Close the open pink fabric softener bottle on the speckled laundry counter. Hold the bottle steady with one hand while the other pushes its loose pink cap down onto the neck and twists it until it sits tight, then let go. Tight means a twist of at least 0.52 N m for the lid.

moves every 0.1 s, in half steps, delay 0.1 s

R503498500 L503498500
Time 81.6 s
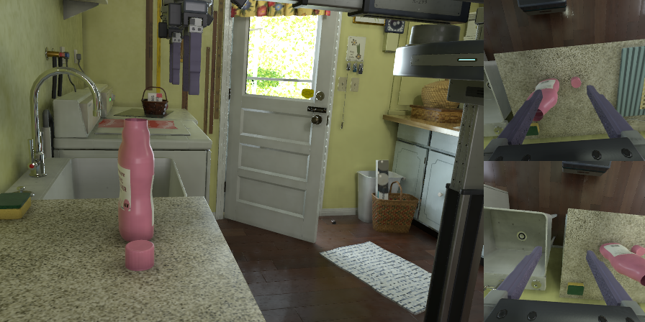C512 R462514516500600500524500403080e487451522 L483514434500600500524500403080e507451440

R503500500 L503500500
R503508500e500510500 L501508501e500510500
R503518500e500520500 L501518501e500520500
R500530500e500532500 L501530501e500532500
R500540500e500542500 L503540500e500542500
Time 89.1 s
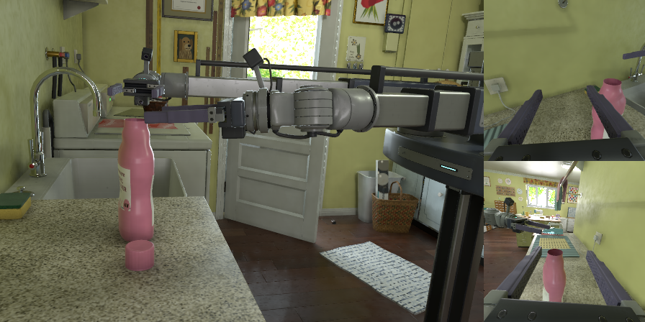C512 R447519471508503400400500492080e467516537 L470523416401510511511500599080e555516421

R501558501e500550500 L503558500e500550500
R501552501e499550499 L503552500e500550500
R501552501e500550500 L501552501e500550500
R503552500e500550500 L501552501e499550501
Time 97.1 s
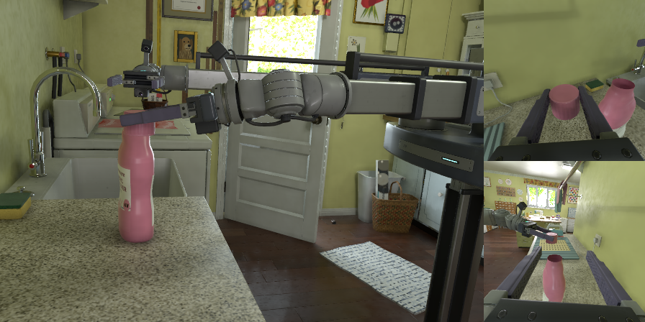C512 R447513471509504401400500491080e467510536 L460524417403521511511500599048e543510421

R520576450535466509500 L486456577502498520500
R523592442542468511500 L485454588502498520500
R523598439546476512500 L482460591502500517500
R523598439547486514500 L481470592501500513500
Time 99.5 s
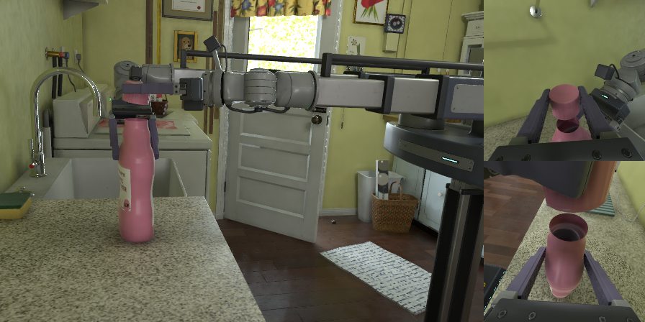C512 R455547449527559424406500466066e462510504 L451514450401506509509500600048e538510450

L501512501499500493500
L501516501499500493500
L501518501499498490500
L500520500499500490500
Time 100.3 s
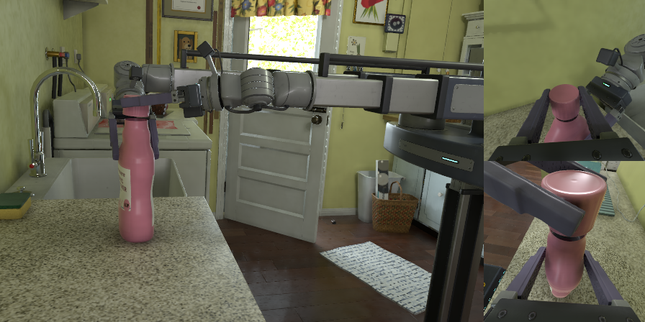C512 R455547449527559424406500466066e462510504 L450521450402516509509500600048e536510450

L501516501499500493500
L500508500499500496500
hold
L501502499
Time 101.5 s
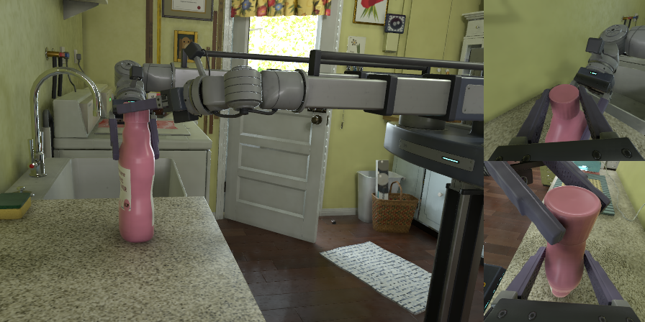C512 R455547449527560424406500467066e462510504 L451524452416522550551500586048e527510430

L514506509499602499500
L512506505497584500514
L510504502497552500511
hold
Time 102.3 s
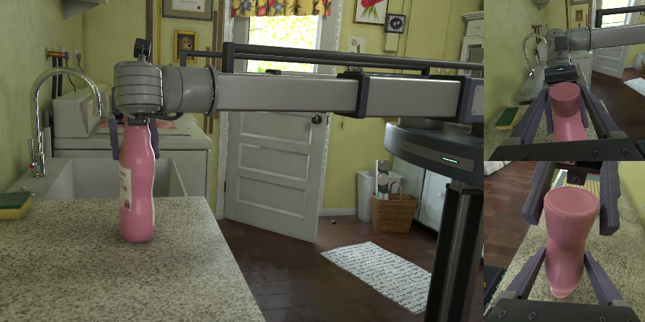C512 R455547449528559424406500466066e462510504 L454525454474523594596500526059e493510405

L497494500501480501500
L494492500501456501500
L493492498501424501500
L490494495501402501500
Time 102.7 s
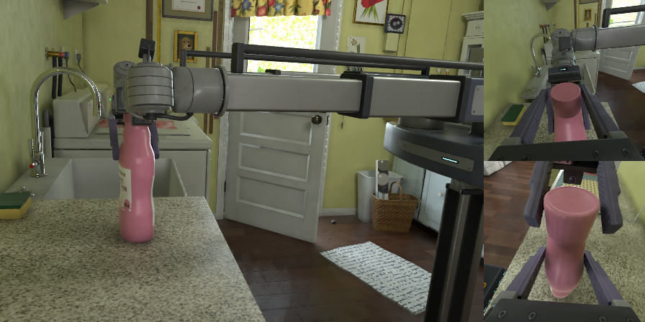C512 R455547449528559424406500466066e462510504 L453525454463523590592500538059e499510408

L492496491501390501500
L492496485500390500500
L497496484500400500500
L499496487499414501460
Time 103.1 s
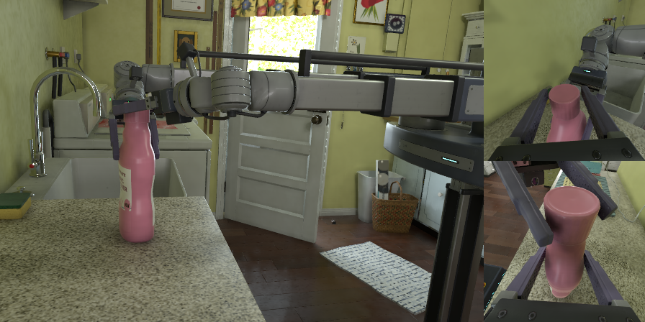C512 R455547449528559424406500466066e462510504 L450525452415523548549500587059e527510431

L502494490500440503460
L502492496500470503460
hold
L501496501500500500460
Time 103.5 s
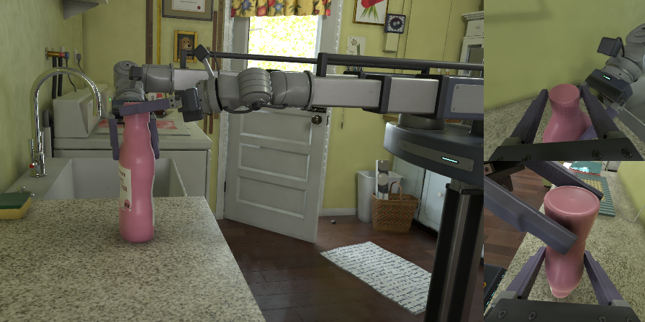C512 R455547449528559424406500466066e462510504 L450524450403522509509500600055e536510450

L501496501499500501460
L501496501500500500490
L503500503500516500490
L503502506500540497490
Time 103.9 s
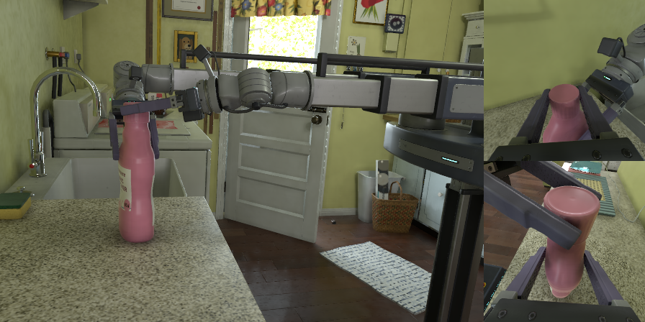C512 R455547449528559424406500466066e462510504 L450524450403522509509500600048e536510450

L504504510499568499500
L506504513499588499500
L511504515499604499500
L512504513499612499500
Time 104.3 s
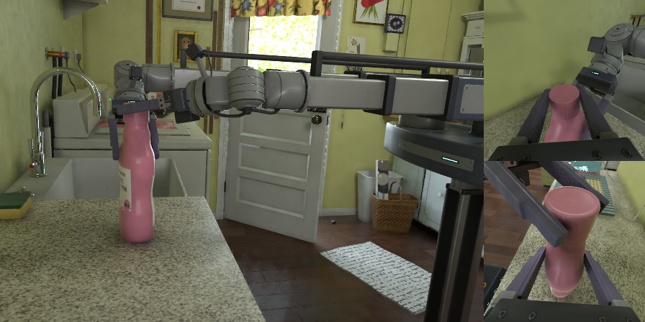C512 R455547449527559424406500466066e462510504 L451524452413523544545500589048e529510433

L515504511499608499500
L514504506497592500500
L511504501497564500514
L507504499497534500511
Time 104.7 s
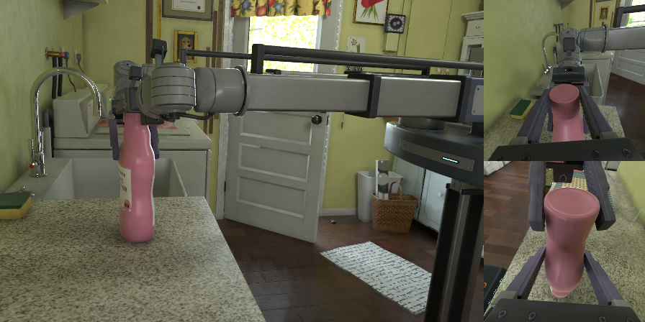C512 R455547449528559424406501466066e462510504 L453525454461523589592500540048e501510408

hold
hold
L503498500
hold
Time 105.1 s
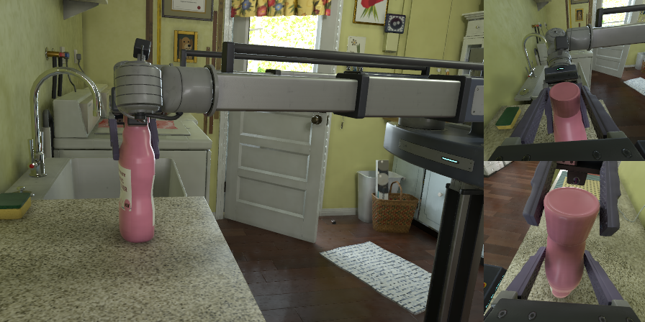C512 R455547449528559424406501466066e462510504 L453525454474524594596500526059e493510405

L501496501501490501500
L497494500501466501500
L494492500501438501500
L490494498501410501500
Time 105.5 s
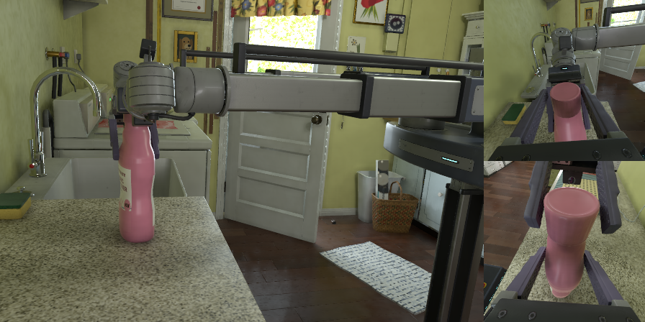C512 R455547449528559424406501466066e462510504 L453525454462523589592500539059e497510407

L489496494501394501500
L492496488500388500500
L497496484501394501500
L498496486501408501500
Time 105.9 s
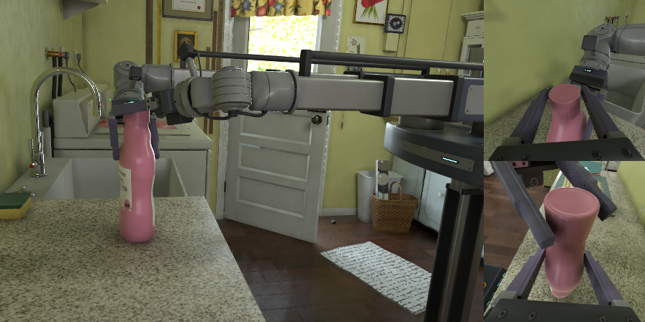C512 R455547449528559424406500466066e462510504 L450525452415523547548500588059e525510428

L501494489500428503460
L502492493500458503460
L503494497500484503460
L501496499499496501460
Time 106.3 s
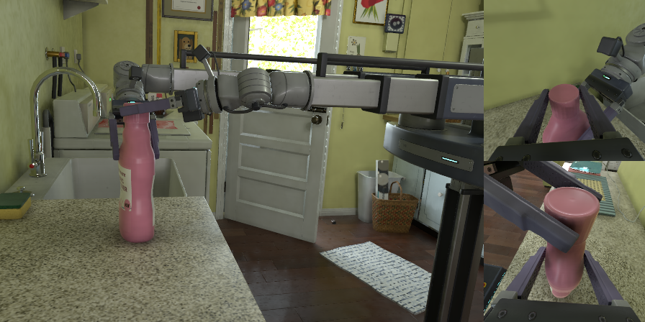C512 R455547449528559424406500466066e462510504 L450525450403523509510500600050e535510450

L501496501499500501490
L501496501499500501490
L501498501500508500490
L504502504500528497500
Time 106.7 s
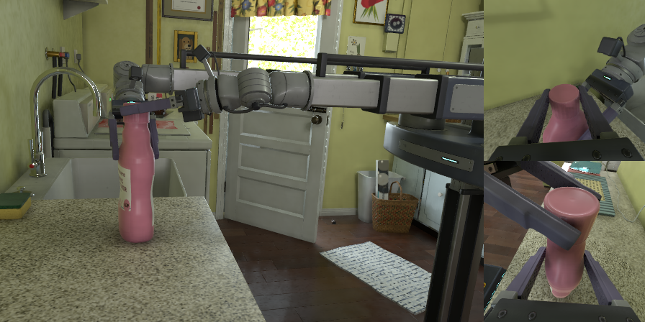C512 R455547449528559424406500466066e462510504 L450525450403522509509500600049e536510450

L505504509500556497500
L506504513499582499500
L508504515499598499500
L511504515499608499500
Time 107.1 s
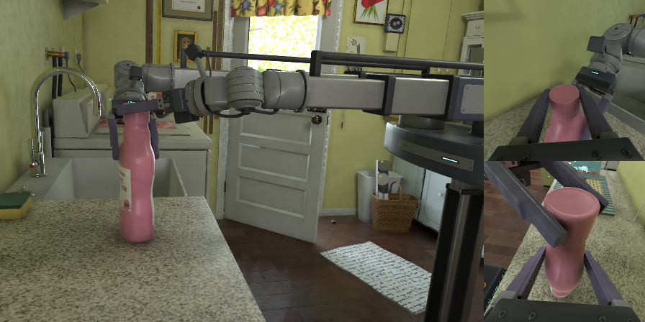C512 R455547449527559424406500466066e462510504 L451525452414523546547500588049e530510435

L514504512499612499500
L515504508497598500500
L514504504497578500514
L508504500497546500510
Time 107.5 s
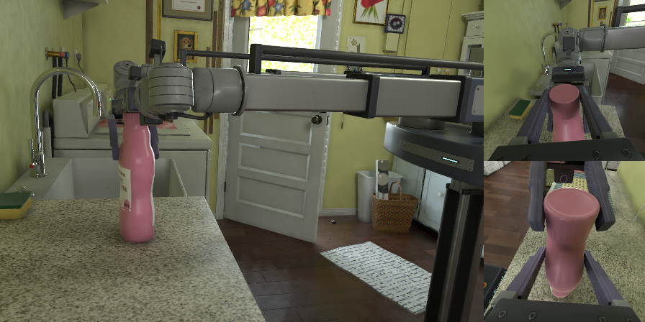C512 R455547449528559424406501466066e462510504 L453525454462523590592500539049e503510410

hold
hold
hold
L504498502
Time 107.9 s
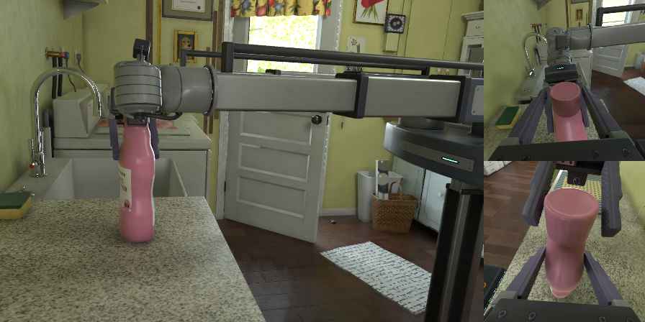C512 R455547449528559424406500466066e462510504 L453526454474524594596500526059e493510405

L501496501501496501500
L499494501501474501500
L494492500503448500500
L493494498501418501500
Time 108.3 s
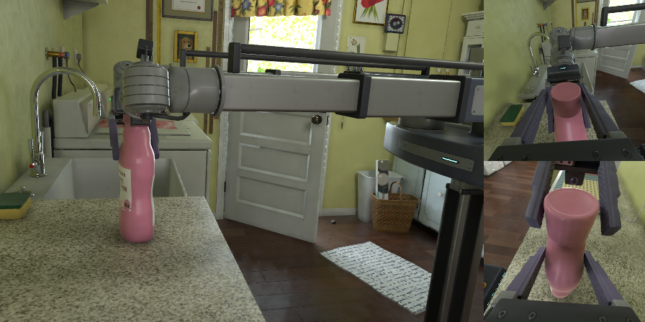C512 R455547449528559424406501466066e462510504 L453525454465524591593500536059e495510406

L490494495501396501500
L492496491500388500500
L495496486500388500500
L497496484499404501500
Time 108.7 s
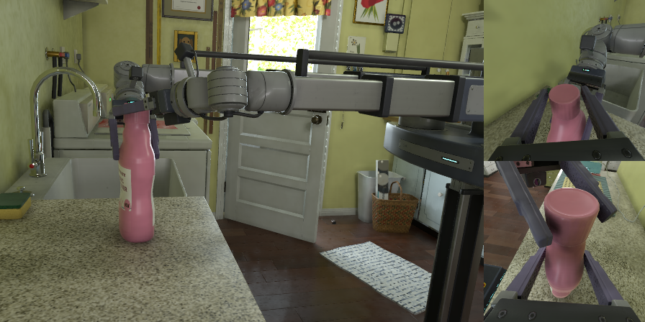C512 R455547449528559424406500466066e462510504 L450525453417524551552499585059e523510426

L501494489500424503500
L502494490500442503460
L503494495500462503460
L503494497500482503460
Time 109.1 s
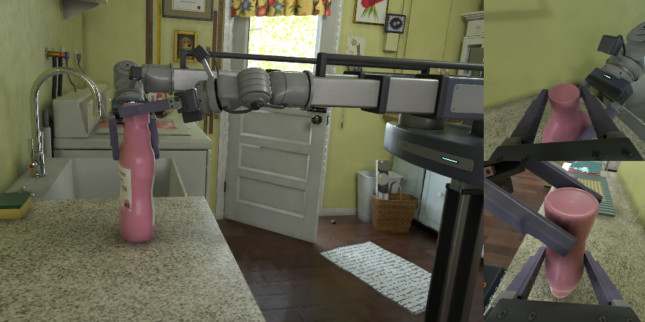C512 R455547449528559424406500466066e462510504 L450525450403524510510500599059e535510450

hold
L501496501500500500460
L501496501500500500490
L501498501500500500490
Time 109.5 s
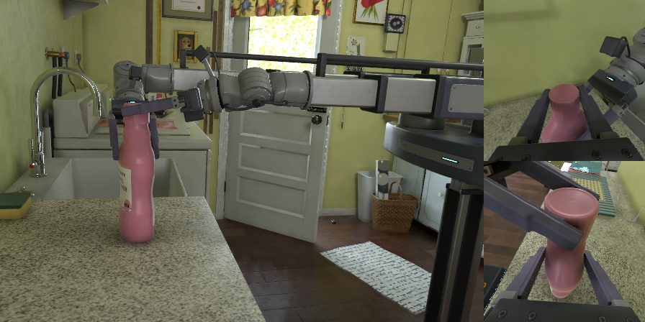C512 R455547449528559424406500466066e462510504 L450525450403523503503500600049e536510453

L503500503500516500490
L503504506500536497500
L504506510500566497500
L505506514499590499500
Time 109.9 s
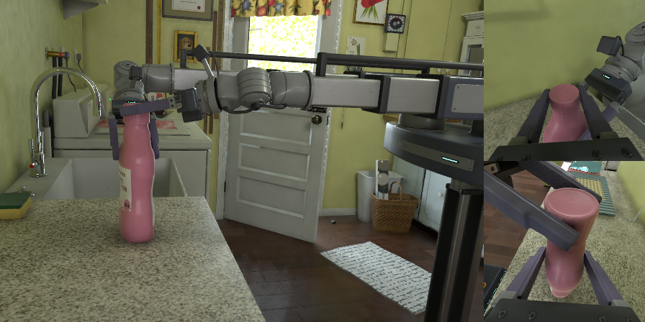C512 R455547449528559424406500466066e462510503 L450525451404523516517500599049e535510449

L508504515499604499500
L509504513499602499500
L512504511499594499500
L512504508497586500500
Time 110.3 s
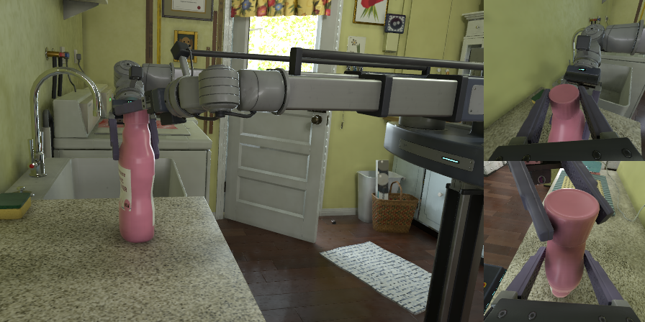C512 R455547449527559424406501466066e462510504 L451525453433523570572500569049e520510422

L512504505499570501500
L510504502499550501500
L506502500499528501500
L506502500499516501500
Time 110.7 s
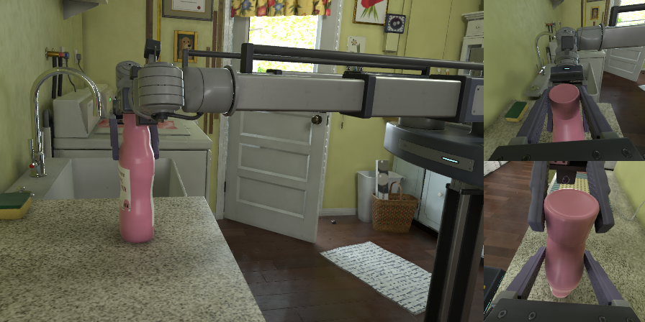C512 R455547448526559424405501469066e463510504 L453525454463523590593500538049e500510408

hold
hold
L504502499499518499500
L506502500499530499500
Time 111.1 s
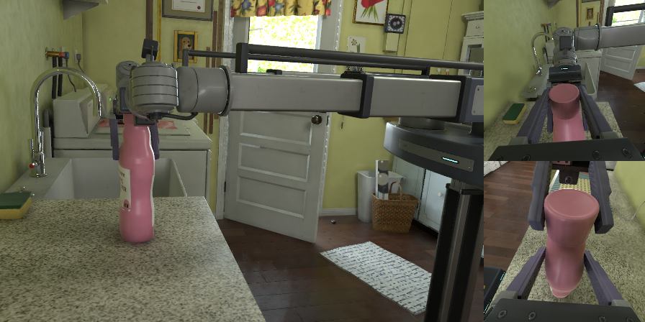C512 R455547448526559424405500468066e463510504 L453525454466524591594500535048e498510407

L506502500500534500500
L506502500499530501500
L506502500499522501500
hold
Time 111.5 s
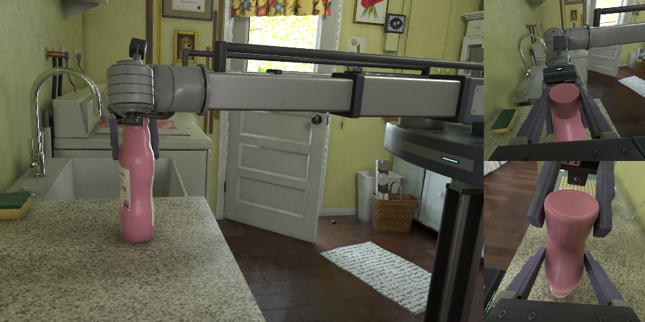C512 R455547448526559423405501469066e463510504 L454525454480524595598500520049e490510405

hold
hold
R503498503499492501515 L503500500500508500522
hold
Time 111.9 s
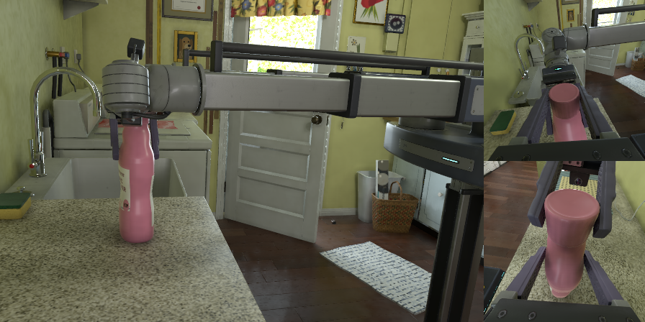C512 R455547448525559423405500469066e463510504 L454525454482524595598500519048e488510404

hold
hold
hold
hold
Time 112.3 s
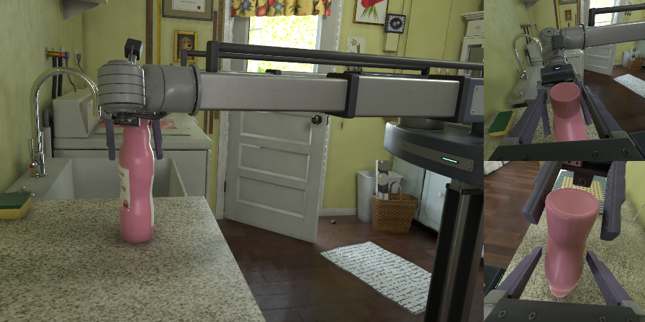C512 R455548449527559424406500466080e462510504 L454526454484524596599500516067e487510404

hold
hold
R498494510497500500500 L503486500506500500510
R494490527496500498500 L503466500515500502500
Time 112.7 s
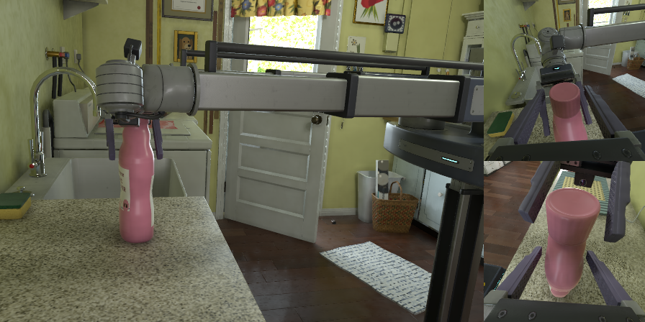C512 R455547449528559424406500466080e462510504 L454526454485524596599500515070e487510404

R486484547492500497500 L503444503525500504500
R480480564490500495500 L503430506532500506500
R476478575489500497500 L512434511528500504500
R475476577489500497500 L532450517520500504500
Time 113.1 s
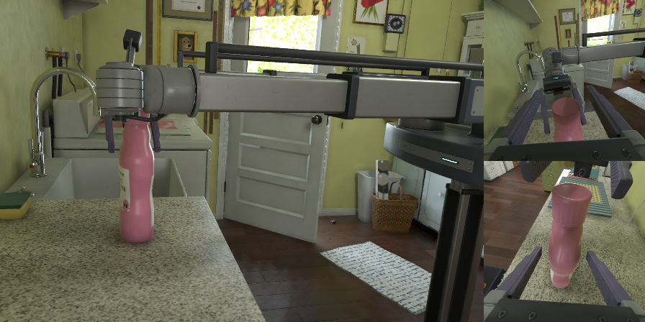C512 R452545458529554421406500466080e459511512 L454516454485508599599500515080e487511403

R478476571490500498500 L555468526513500502500
R481480560492500497500 L573482531
R489484542 L578492530
R495490521 L570496524
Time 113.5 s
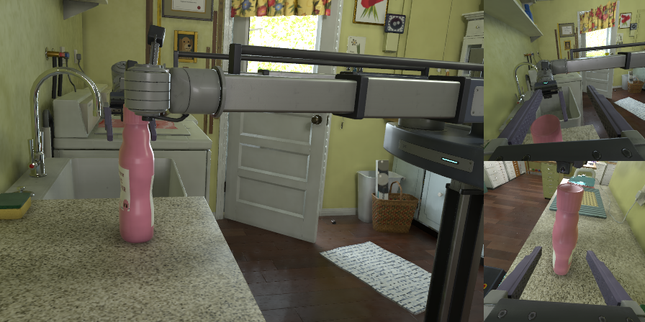C512 R447542471530549418406500466080e454511525 L464511459485500599599500515080e495511407

L550498517
hold
L508498503
hold
